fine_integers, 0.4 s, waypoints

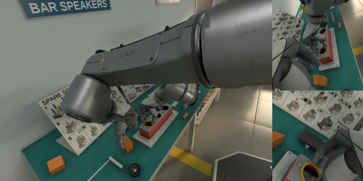R 605 274 91, 2 0 -100, 99 -16 2, 28, tips 15 29 133, 25 73 135, 7 74 135, -11 43 70. L 566 486 218, 0 0 -100, -21 98 0, 66, tips 12 -10 134, 26 -92 135, 7 -92 135, -11 -44 71. Base. Camera 347 744 565, 48 -73 -49, -86 -49 -11
60501,27364,9094,23883,20251,284,2775,1510,2911,13335,2506,7258,13502,671,7354,13471,-1070,4348,7036,56636,48591,21788,3238,-31223,59,6620,1192,-974,13363,2570,-9202,13514,665,-9226,13538,-1056,-4372,7134,0,0,0

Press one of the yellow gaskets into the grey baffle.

60481,27430,8968,23885,20253,284,3301,1432,2573,13416,2544,7482,13537,671,7486,13514,-1070,4300,7162,56627,48591,21783,3237,-31223,53,6639,1218,-980,13363,2569,-9159,13514,663,-9245,13541,-1054,-4372,7143,1,-14,4
